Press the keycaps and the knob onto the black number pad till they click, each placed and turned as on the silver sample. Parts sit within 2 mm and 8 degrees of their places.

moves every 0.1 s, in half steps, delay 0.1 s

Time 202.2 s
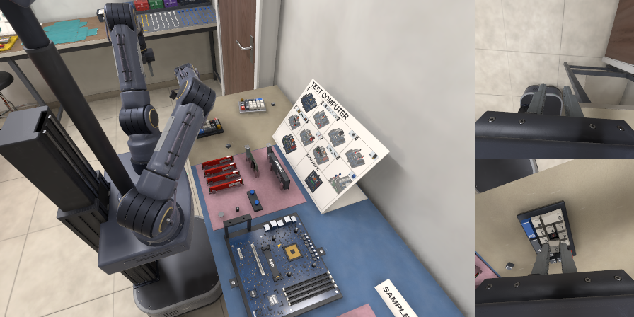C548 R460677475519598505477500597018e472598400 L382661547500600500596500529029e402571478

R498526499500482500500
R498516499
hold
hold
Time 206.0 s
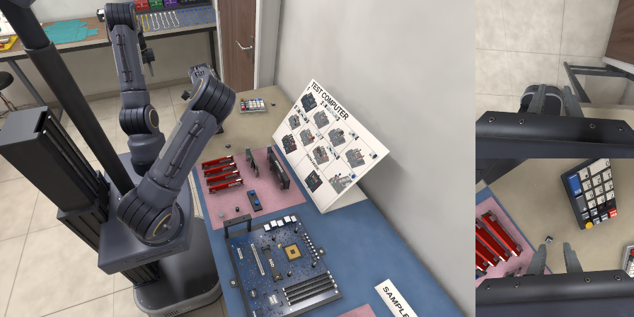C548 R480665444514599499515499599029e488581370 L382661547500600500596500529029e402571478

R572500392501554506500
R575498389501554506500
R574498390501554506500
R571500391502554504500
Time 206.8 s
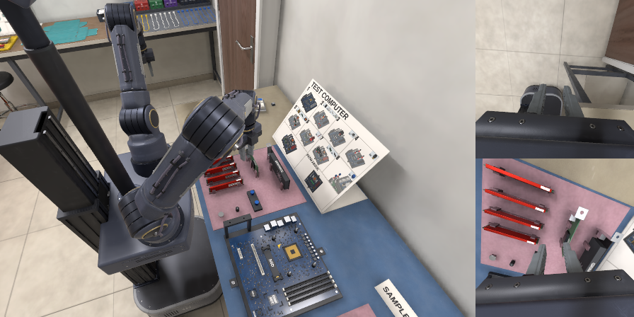C548 R511665399503600496580500560029e488572332 L382661547500600500596500529029e402571479

R572494392503554502500e484496432
R571488393504552501500
R568484398504550501500
R559482409504544501500
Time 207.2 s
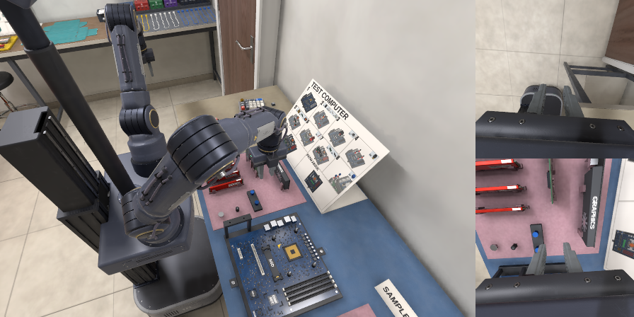C548 R527663377501600499597500525029e484571319 L382661547500600500596500529029e402571479

R541488436502530501500
R522494464500516500500
R508498486
R501498496501502498500
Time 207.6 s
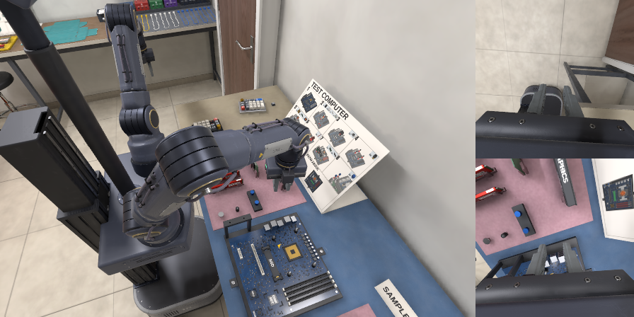C548 R534661366500600500600500505029e483570316 L382661547500600500596500529029e402571479

hold
R497498498500500500500
hold
R498500499
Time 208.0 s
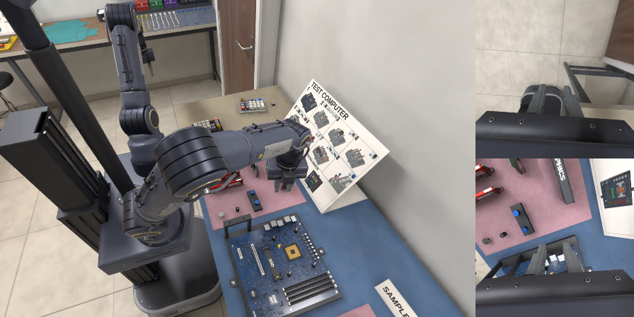C548 R534661365500600500600500505029e483570316 L382661547500600500596500529029e402571479

hold
hold
hold
R498500499
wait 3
L516502495
L540504493502502501500
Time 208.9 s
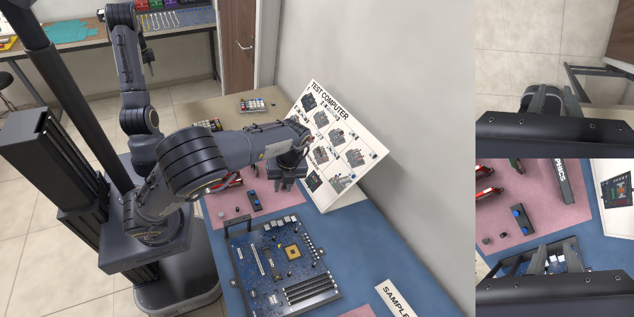C548 R534661366500600500600500505029e483570316 L382661547500600500596500529029e402571478

L577508488504502501500
L606512483506502502500
L621514479506502502500
L625514477506502502500
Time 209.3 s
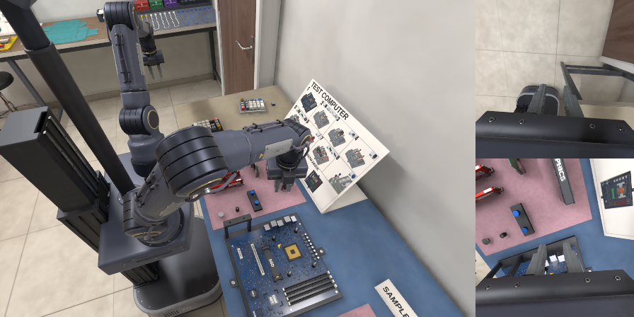C548 R534661366500600500600500505029e483570316 L400664545499600503596500528029e405568474

L624512479507500500500
L623512478507500500500
L621514479504502501500
L624514479504502501500
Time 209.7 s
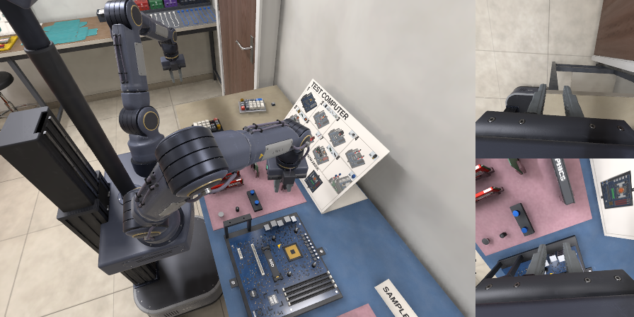C548 R534661366500600500600500505029e483570316 L423666541498600507596500528029e408567472

L626514480507502500500
L621512479
L621506479504502501500
L624500479506502502500
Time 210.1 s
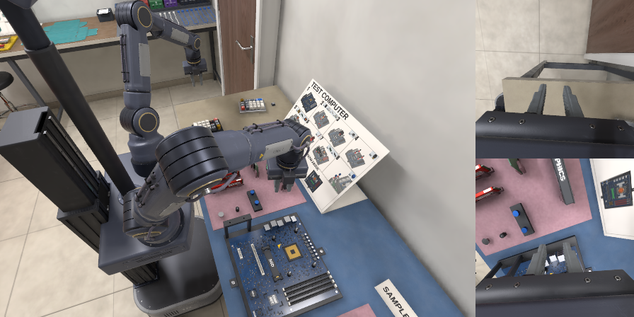C548 R534661366500600500600500505029e483570316 L453670537497599511596500526029e419570475

L623498480507500500500
L619498480507500500500
R498498499 L624498479507502500500
L623498480507502500500
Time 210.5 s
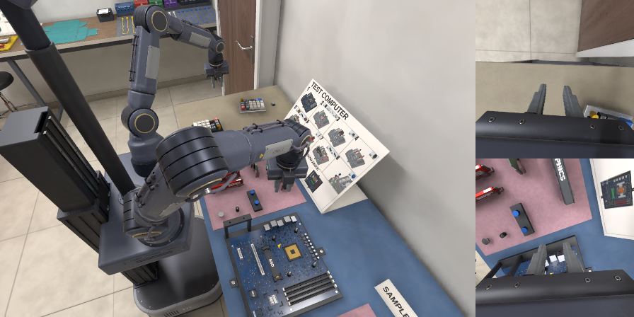C548 R534661366500600500600500505029e483570316 L479670532496599516597500526029e434574477

L620498481507502500500e575538504
L621498479
L621498479504502501500
L623498480507502500500
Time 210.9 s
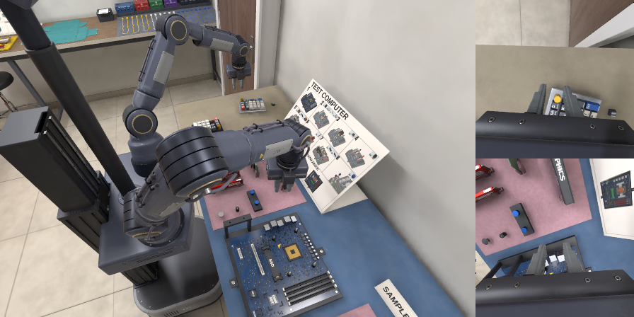C548 R534661366500600500600500505029e483570316 L505670529495598520597500525029e450583477

L624498479507502500500
L617500481507502500500
L609512482
L597524486506502499500
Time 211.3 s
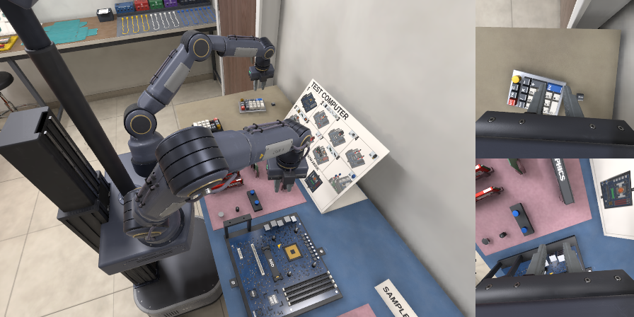C548 R534661366500600500600500505029e482570316 L531670524494597524597500523029e469600473

L571542489
L543558493503500500500
L518560499503500500500
L504552501
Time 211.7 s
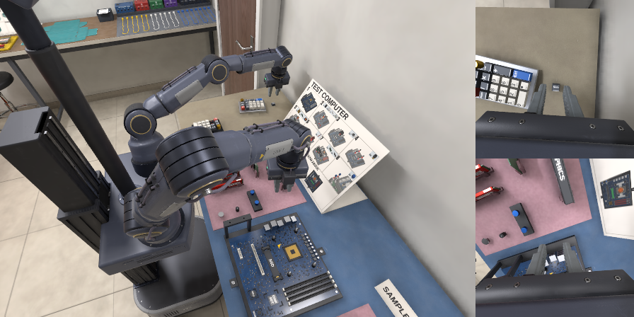C548 R534661366500600500600500505029e482570316 L545681522493596526597501523029e479618471

L497542500
L496540499
L498530499
hold
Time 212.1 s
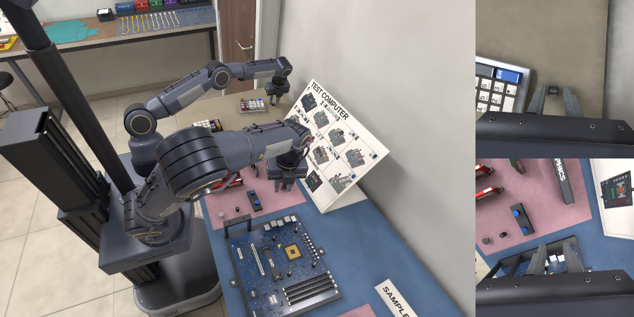C548 R534661366500600500600500505029e482570316 L545690522494596527597500523029e479621472

hold
hold
hold
L496500499
hold
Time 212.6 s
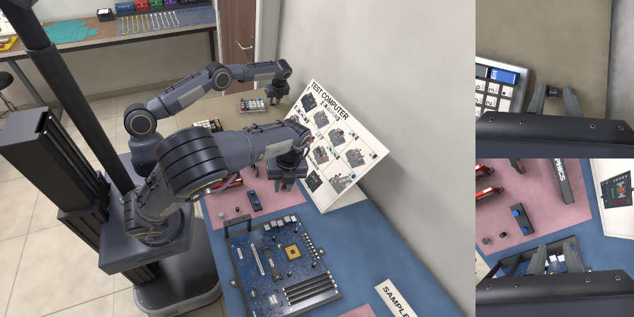C548 R534661366500600500600500505029e482570316 L545691522494596527597500523029e479621472

L494500501
hold
hold
L497500500500500500488
hold
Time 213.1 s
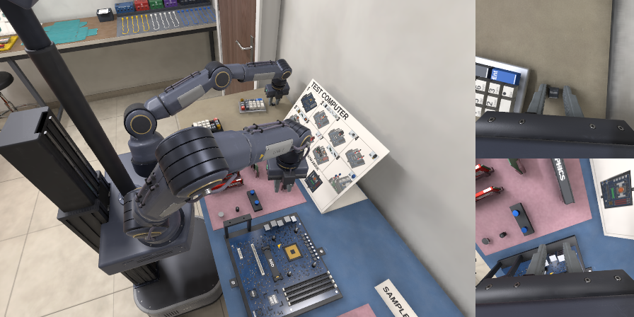C548 R534661365500600500600500505029e482570316 L545691522494596527597500523029e479620472

hold
hold
hold
L498488499500500500497
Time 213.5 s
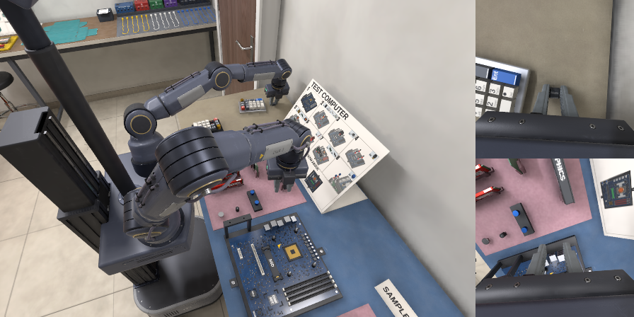C548 R534661366500600500600500505029e482570316 L545691523494596527597500523018e479621472

L498468499
L488448493501506498500
L472436487501514498500
L454438478500524500500
